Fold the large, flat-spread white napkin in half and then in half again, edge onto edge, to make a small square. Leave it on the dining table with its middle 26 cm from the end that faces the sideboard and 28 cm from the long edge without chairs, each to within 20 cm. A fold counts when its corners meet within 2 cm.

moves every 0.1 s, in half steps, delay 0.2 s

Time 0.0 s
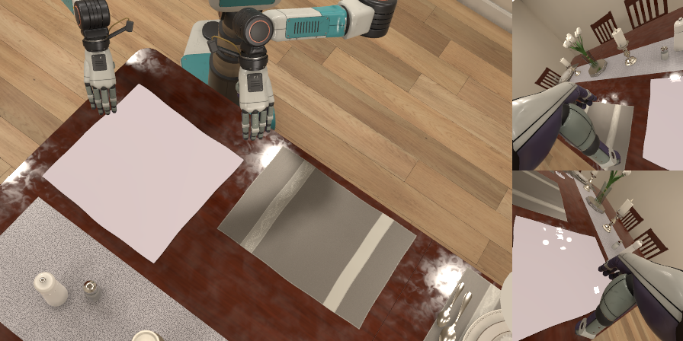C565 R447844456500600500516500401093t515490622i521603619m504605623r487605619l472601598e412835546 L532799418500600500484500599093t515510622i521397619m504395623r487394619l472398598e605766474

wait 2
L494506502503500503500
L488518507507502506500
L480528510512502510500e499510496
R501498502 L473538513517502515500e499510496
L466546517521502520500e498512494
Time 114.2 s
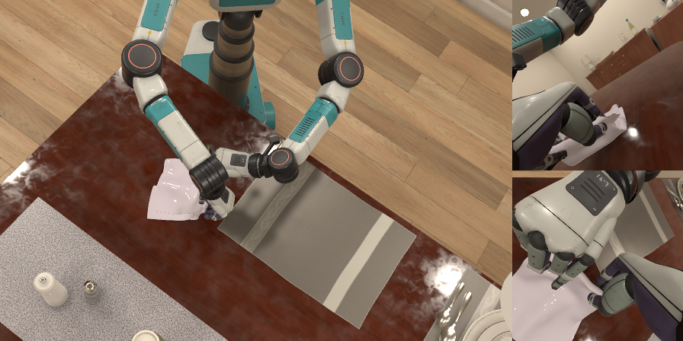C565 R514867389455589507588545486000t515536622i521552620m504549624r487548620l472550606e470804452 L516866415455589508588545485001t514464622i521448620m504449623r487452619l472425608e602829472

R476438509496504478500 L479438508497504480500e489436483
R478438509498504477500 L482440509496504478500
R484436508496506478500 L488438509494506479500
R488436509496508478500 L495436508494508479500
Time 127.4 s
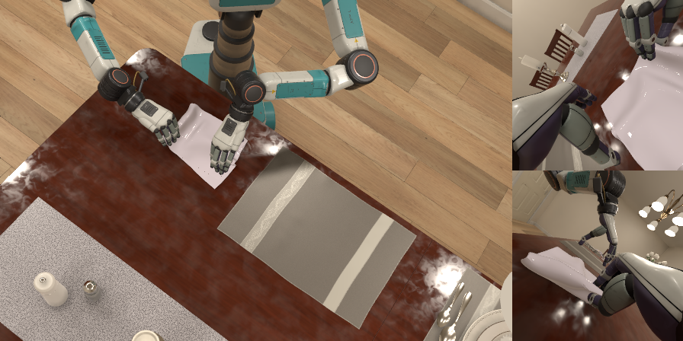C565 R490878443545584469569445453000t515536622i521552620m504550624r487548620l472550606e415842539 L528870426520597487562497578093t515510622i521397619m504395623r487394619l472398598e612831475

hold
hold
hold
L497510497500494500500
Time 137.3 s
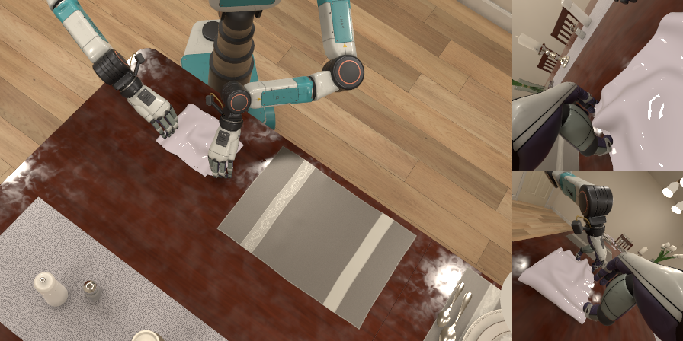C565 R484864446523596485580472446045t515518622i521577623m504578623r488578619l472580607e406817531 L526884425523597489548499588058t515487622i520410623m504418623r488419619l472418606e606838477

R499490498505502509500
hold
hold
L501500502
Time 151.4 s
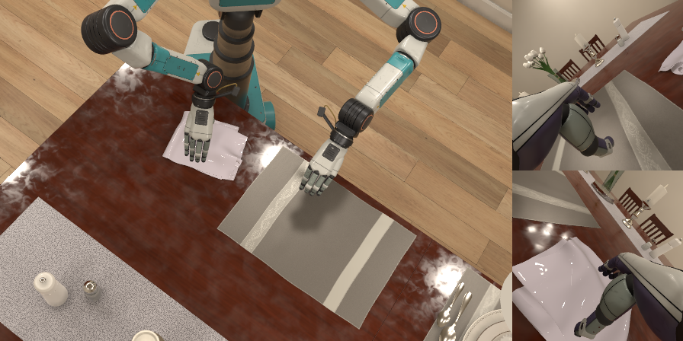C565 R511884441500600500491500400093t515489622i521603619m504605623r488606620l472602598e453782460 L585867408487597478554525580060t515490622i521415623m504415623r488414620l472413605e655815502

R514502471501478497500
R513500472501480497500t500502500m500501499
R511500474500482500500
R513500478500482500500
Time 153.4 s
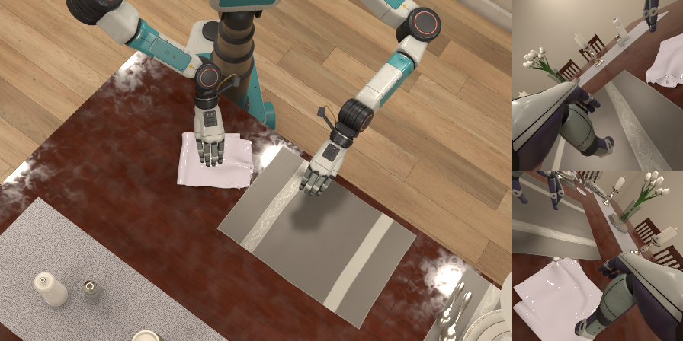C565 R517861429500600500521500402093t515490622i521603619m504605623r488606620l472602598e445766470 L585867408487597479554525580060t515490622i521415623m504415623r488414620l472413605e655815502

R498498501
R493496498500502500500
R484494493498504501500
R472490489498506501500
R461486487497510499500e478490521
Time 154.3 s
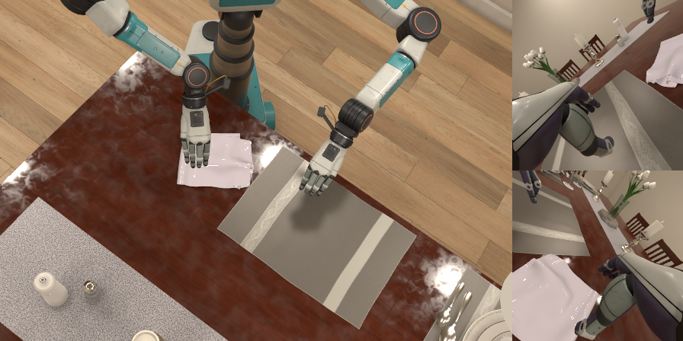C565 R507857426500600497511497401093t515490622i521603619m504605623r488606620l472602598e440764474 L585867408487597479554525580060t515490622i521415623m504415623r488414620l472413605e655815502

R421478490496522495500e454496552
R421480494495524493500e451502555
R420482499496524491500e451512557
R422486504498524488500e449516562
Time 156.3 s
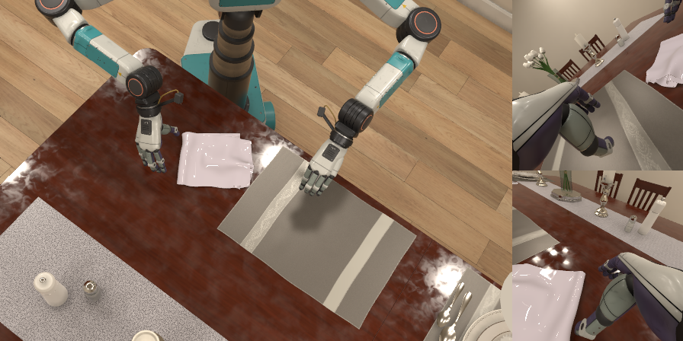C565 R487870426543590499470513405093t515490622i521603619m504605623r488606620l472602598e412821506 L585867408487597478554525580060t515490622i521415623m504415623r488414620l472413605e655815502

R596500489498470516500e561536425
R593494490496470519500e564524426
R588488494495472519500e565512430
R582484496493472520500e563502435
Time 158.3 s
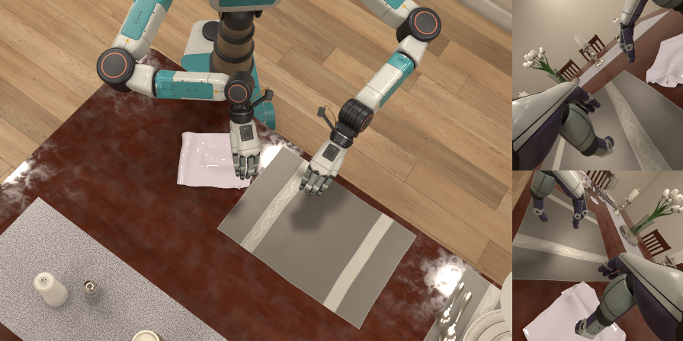C565 R540864422495600498529500404093t515492622i521602620m504603623r488603620l472600599e454828463 L585867408487597478554525580060t515490622i521415623m504415623r488414620l472413605e655815502

R506522500498504501500t500511500i500490502m500489500r500490500l500493503
R505524502499504503500t500511500i500491501m500489500r500490500l500492503
R505524502t500510500i500491501m500490500r500495500l500491503
R505524502500502500500m500495500r500495500l500493502
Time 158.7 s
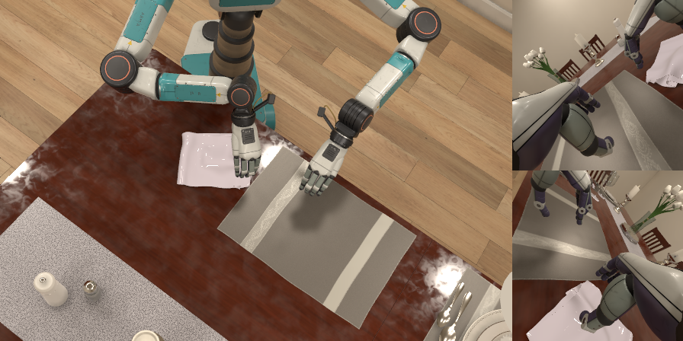C565 R541869422494600498527500404068t515506622i521589623m504589623r488590619l472592603e456831463 L585867408487597479554525580060t515490622i521415623m504415623r488414620l472413605e655815502

R504524500t500500501i500499500m500500499r500495500l500498501
R503524501499502503500t500505500i500494500m500497500l500498501
R503524501499504503500t500495500i500501500m500498500r500499500l500502499
R503524501t500499499i500499500r500499500l500499500
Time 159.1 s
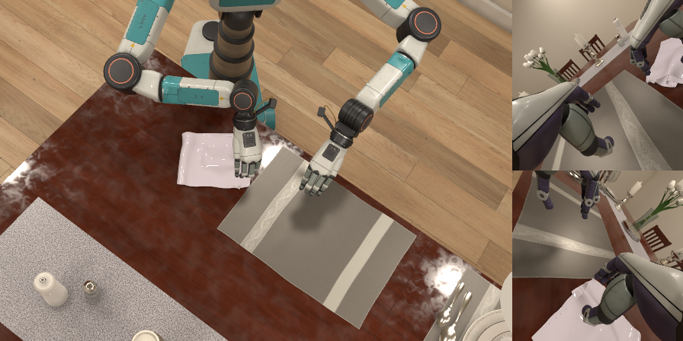C565 R543875422493600498526500403055t515513622i521583623m504583623r488583619l472584606e458834464 L585867408487597479554525580060t515490622i521415623m504415623r488414620l472413605e655815502

R501520502500502500500t500503499m500499500
R500518500t501521496i500491499m500494499
R500514500498502501500t500501500i500501500m500501500
R501510502i500503500m500502500
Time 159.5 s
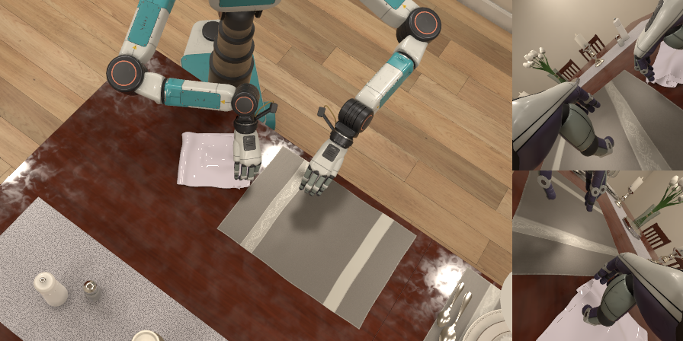C565 R543880423492600498524500403050t515515622i521580623m504580623r488582619l472583606e459837465 L585867408487597479554525580060t515490622i521415623m504415623r488414620l472413605e655815501

R501506502i500504500e501496497
R500504500
hold
hold
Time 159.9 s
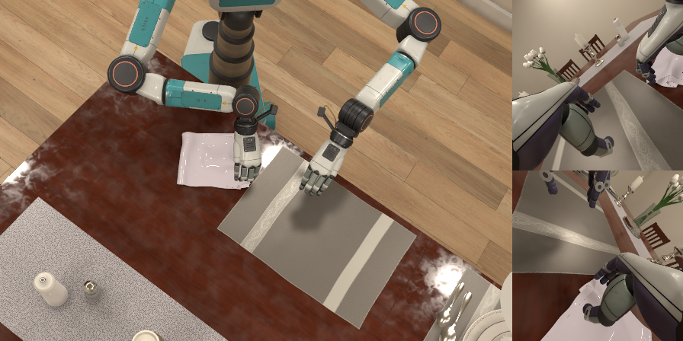C565 R543883423492600498523500403051t515515622i521581623m504581623r488582619l472583606e459838465 L585867408487597479554525580060t515490622i521415623m504415623r488414620l472413605e655815502

hold
Rt500502500i500496500m500497500r500497500l500502500
Rt500504500i500495500m500495500r500495500l500501500
Ri500495500r500495500l501499500
Ri500495500m500495500r500495500l501497501
Ri500495500m500495500r500495500
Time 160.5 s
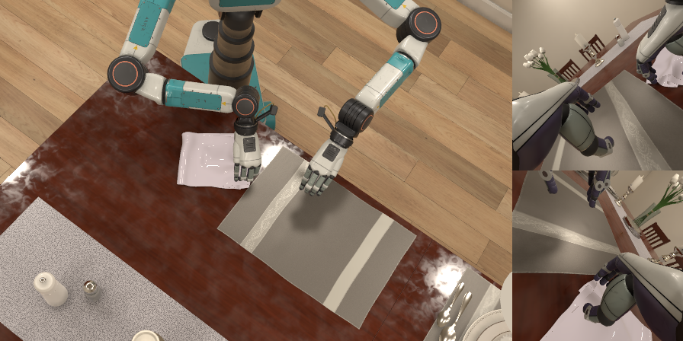C565 R543883422492600498523500403045t515517622i521577623m504577623r488578619l472584606e459837465 L585867408487597479554525580060t515490622i521415623m504415623r488414620l472413605e655815502

Rt500501500i500495500m500495500r500495500
Rt500502500i500495500m500495500r500495500l500496501
Rt500504500i500495500m500495500r500495500l500496501
Rt500504500i500495500m500495500r500495500l500495501
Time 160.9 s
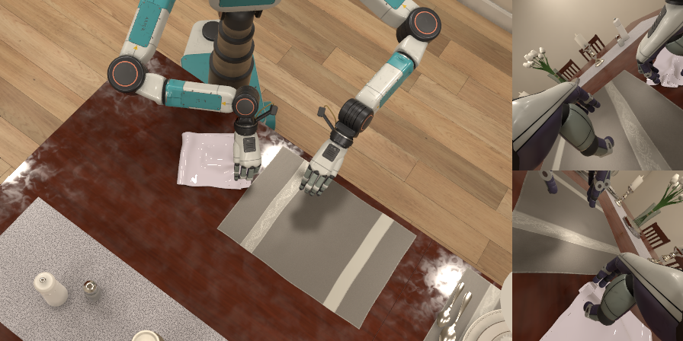C565 R543883422492600498523500403037t515519622i521571623m504571623r488572619l473581606e459837465 L585867408487597479554525580060t515490622i521415623m504415623r488414620l472413605e655815502

Rt500504500i500495500m500495500r500495500l500495501
Rt500504500i500495499m500495500r500495500l500495501
Rt500504500i500495499m500495500r500495500l500495500
Rt500505500i500496499m500495500r500495500
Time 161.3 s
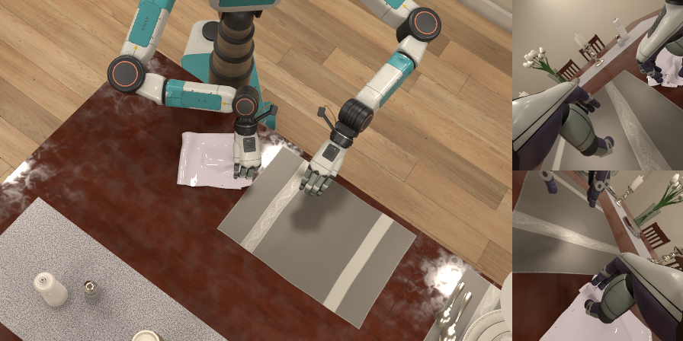C565 R543883422492600498523500403027t515523622i521564623m504565623r488565619l472575608e459837465 L585867408487597479554525580060t515490622i521415623m504415623r488414620l472413605e655815502

Rt500505500i500499500m500495500r500495500l500496500
Rt500505500m500495500r500495500l500494500
Rt499505500m500495500r500495500l500494500
Rt499505500i500499500m500495500r500495500l500495500
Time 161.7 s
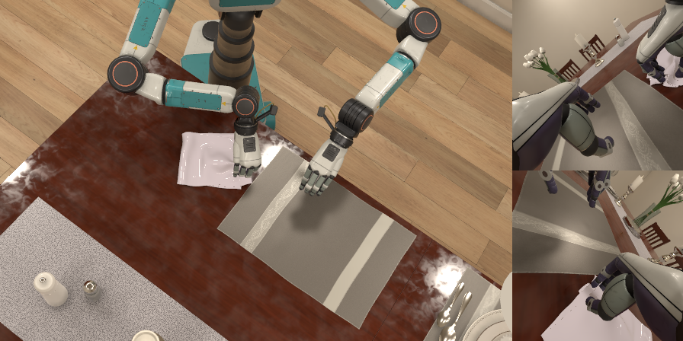C565 R543883422492600498523500403016t516529622i521560622m504559623r488559619l472569608e459837465 L585867408487597479554525580060t515490622i521415623m504415623r488414620l472413605e655815502

Rt500505500m500495500r500495500l500495500
Rt500505500m500495500r500495500l500496500
Rt500505500i500497499m500495500r500495500l500495500
Rt500506500i500496499m500495500r500496500l500495500
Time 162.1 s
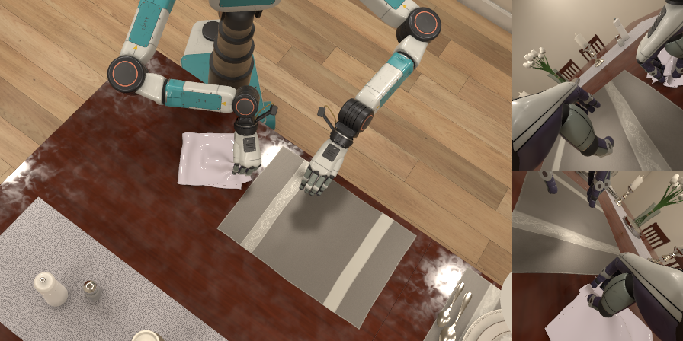C565 R543883422492600498523500403007t515534622i521560622m504553623r488553620l472562608e459837465 L585867408487597479554525580060t515490622i521415623m504415623r488414620l472413605e655815502

Rt500506499l500495499
Rt500507499i500502501l500495499
Rt500508499
Rt500503499i500499500l501500500
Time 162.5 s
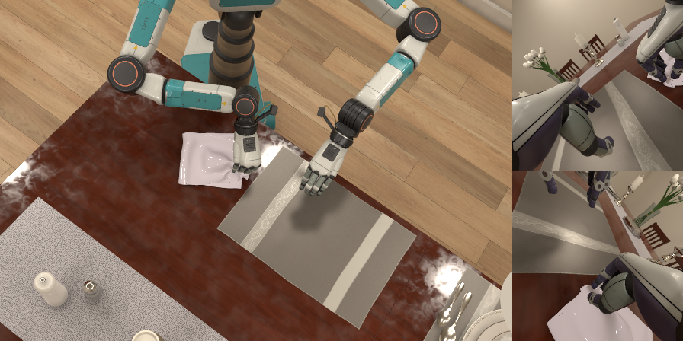C565 R543883422492600498523500403002t515537623i521557622m504550625r488548620l472556607e459837465 L585867408487597479554525580060t515490622i521415623m504415623r488414620l472413605e655815502

Ri500496499l500501500
Ri500495499
Ri500496499m500497498
Ri500496499l500501500
Ri500496499
Ri500495499
Rl500506501
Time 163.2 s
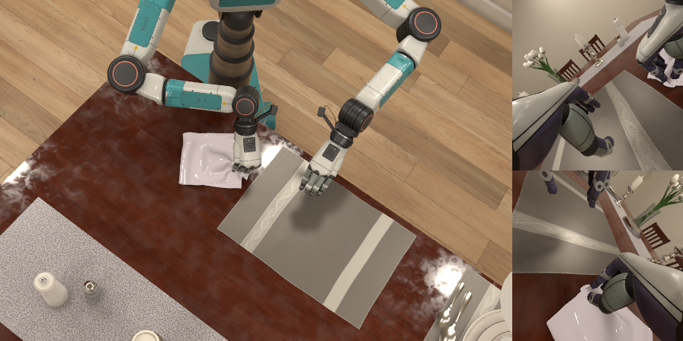C565 R543883422492600498523500403000t516536623i521554621m503550624r488548620l472555607e459837465 L585867408487597479554525580060t515490622i521415623m504415623r488414620l472413605e655815502

Ri500495499
Rt500509497i499498499m501496498
Rt501514495i499496499m501495498
Rt501516494i499495498
Rm500494497
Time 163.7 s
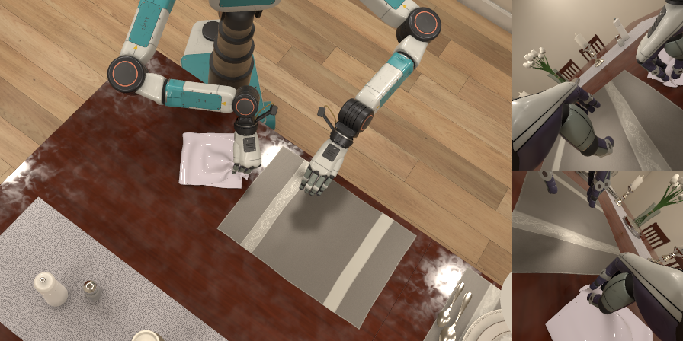C565 R543883422492600498523500403000t515536623i521552620m504550624r488548620l472561608e459837465 L585867408487597479554525580060t515490622i521415623m504415623r488414620l472413605e655815502

hold
hold
hold
hold
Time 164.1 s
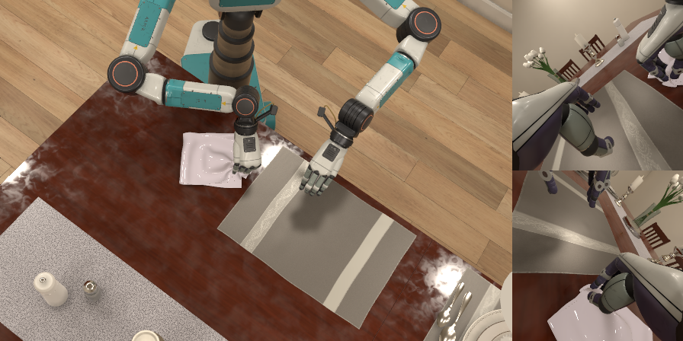C565 R543883422492600498523500403000t516538623i521553621m503549624r488548620l472561608e459837465 L585867408487597479554525580060t515490622i521415623m504415623r488414620l472413605e655815502

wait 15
R498496501
R498492501
R498486501
R496480501
R496478501
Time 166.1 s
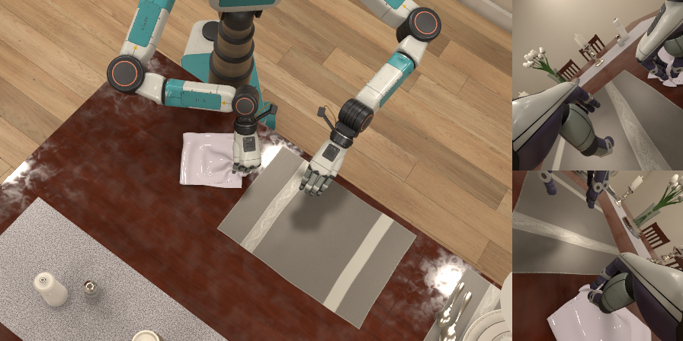C565 R543882422492600498523500403000t516539623i521553620m503549623r488548620l472561608e459837465 L585867408487597479554525580060t515490622i521415623m504415623r488414620l472413605e655815502

R496478500
R496482501
R498490501
hold
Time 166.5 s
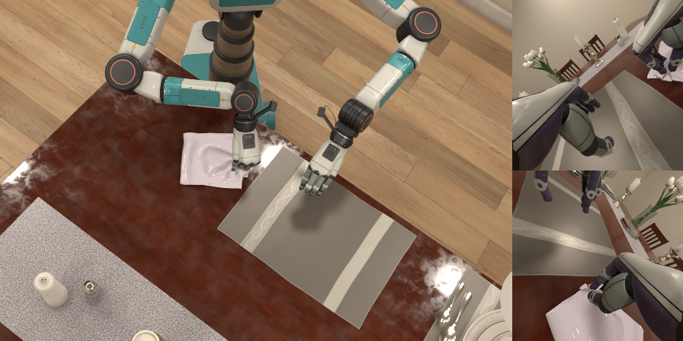C565 R542878422492600498523500403000t516539623i521553620m503549623r488548620l472561608e458835464 L585867408487597479554525580060t515490622i521415623m504415623r488414620l472413605e655815502

hold
hold
hold
hold
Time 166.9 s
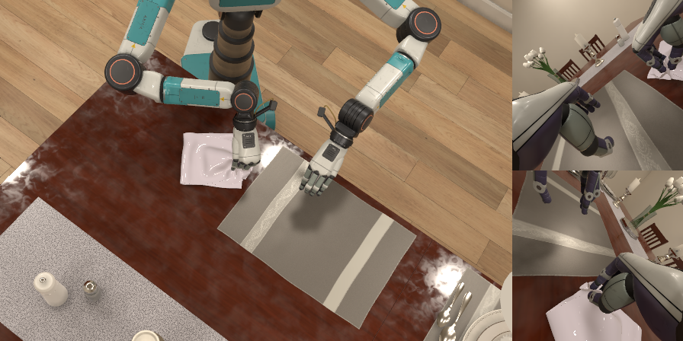C565 R542877422492600498523500403000t516539623i521553620m503548623r488548620l472561608e458835464 L585867408487597479554525580060t515490622i521415623m504415623r488414620l472413605e655815502

hold
hold
R494486500502502499500
R485470501501502497500
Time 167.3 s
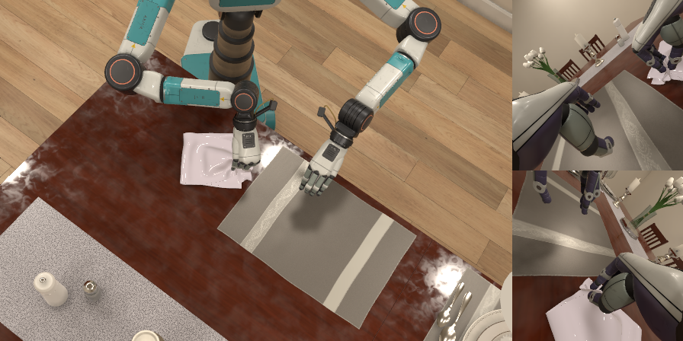C565 R542876422492600498523500403000t516539623i521553620m503548623r488548620l472561608e458835464 L585867408487597479554525580060t515490622i521415623m504415623r488414620l472413605e655815502

R477456502502502493500
R470448501502504493500
R462440502503506490500
R458438501503506490500e453466512
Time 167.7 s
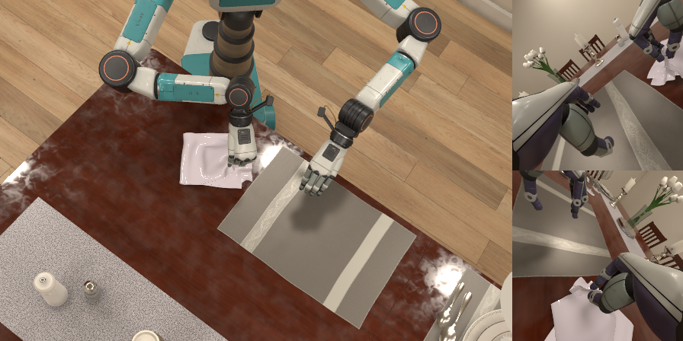C565 R538869423495600499521500402000t516539623i521553620m503548623r488548620l472561608e455833465 L585867408487597479554525580060t515490622i521415623m504415623r488414620l472413605e655815501

R451440502503506490500
R447444501502508489500
R441450501501508487500
R436456501501506487500
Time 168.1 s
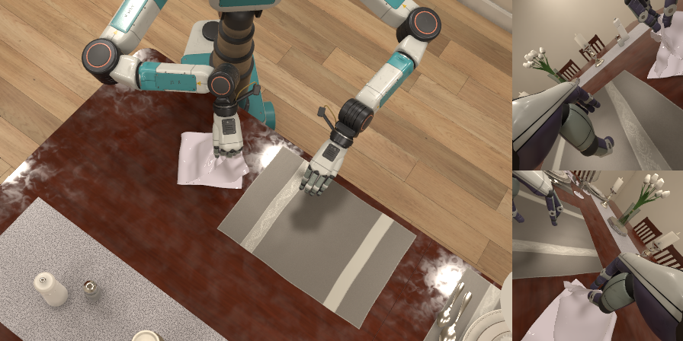C565 R530858423502600500517500401000t516539623i521553620m503549623r488548620l472561608e445826467 L585867408487597478554525580060t515490622i521415623m504415623r488414620l472413605e655815502

R434462502503506486500
R432466502503508486500
R428474502501508487500
R426480503501506485500
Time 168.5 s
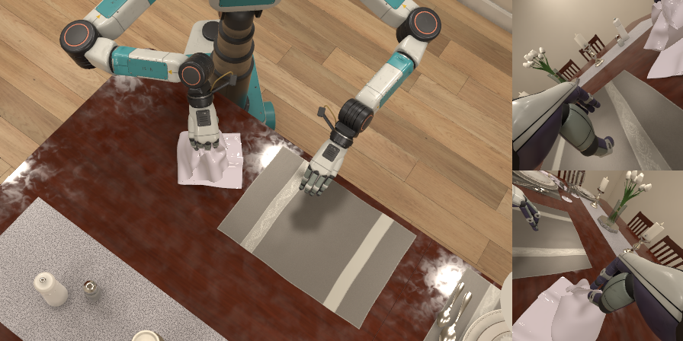C565 R514847423514599501511500401000t516539623i521553620m503549623r488548620l472561608e432821476 L585867408487597479554525580060t515490622i521415623m504415623r488414620l472413605e655815502

R430486501501506485500
R438490500501506487500
R451496502503504490500
R465498503502504493500
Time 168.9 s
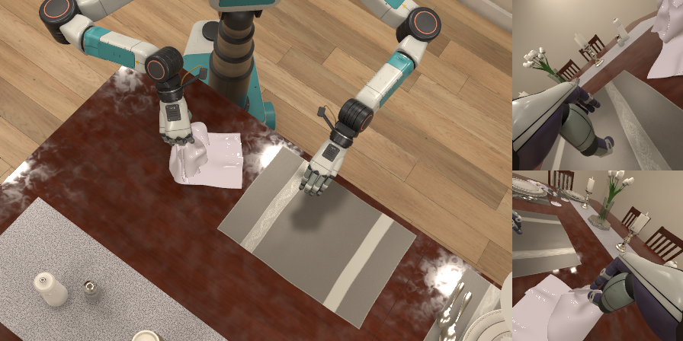C565 R499843423525597501505500400000t516539623i521553620m503549623r488548620l472561608e418815490 L585867408487597479554525580060t515490622i521415623m504415623r488414620l472413605e655815502

R481498501
hold
hold
hold
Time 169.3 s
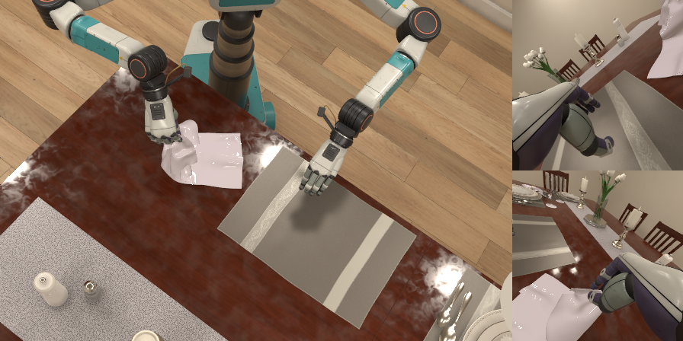C565 R493842423529596501503500400000t516539623i521553620m503549623r488548620l472561608e413810498 L585867408487597479554525580060t515490622i521415623m504415623r488414620l472413605e655815502

hold
hold
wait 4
Re502510499
Re506524498
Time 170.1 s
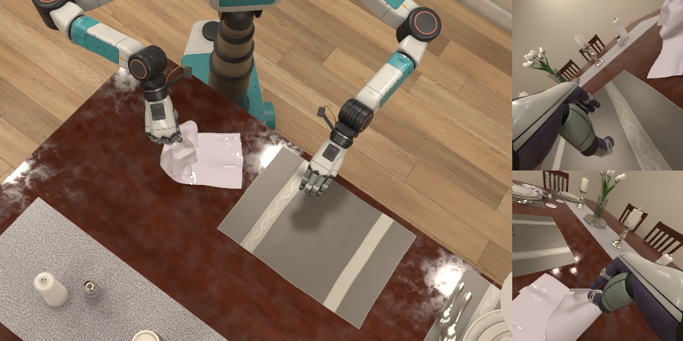C565 R493842423529596501503500400000t516539623i521553620m503549623r488548620l472561608e413811498 L585867408487597479554525580060t515490622i521415623m504415623r488414620l472413605e655815501

Re506536500
R500500500e510542498
Re512546498
Re518552495
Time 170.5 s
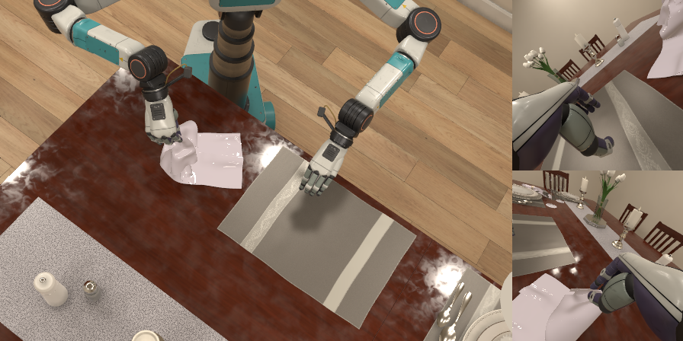C565 R493842423529596501503500400000t516539623i521553620m503549623r488548620l472561608e414815498 L585867408487597479554525580060t515490622i521415623m504415623r488414620l472413605e655815502

Re522558496
Re528564494
Re535566491
Re541570490
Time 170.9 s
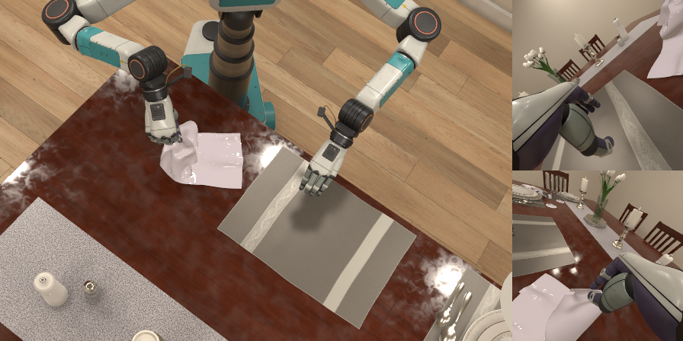C565 R493843423529596501503500400000t516539623i521553620m503549623r488548620l472561608e418826497 L585867408487597479554525580060t515490622i521415623m504415623r488414620l472413605e655815502

Re546566491
hold
Re510512498
hold
